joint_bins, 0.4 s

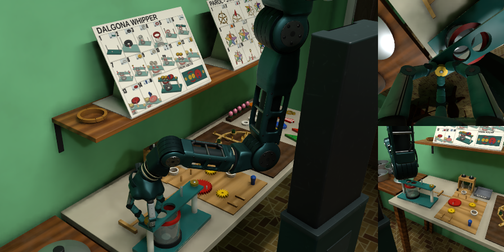R joints -68 -2 110 -19 -73 -151, 239 308 942, 0 0 -100, -78 -63 0, 21, tips 0 -18 152, 16 9 152, -18 10 152. Torso joints 832. Base. Camera -525 797 1698, 68 -57 -45, -64 -77 0

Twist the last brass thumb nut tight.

118 135 120 93 101 189 12 128 128 128 127 128 128 128 128 128 128 128 128 128
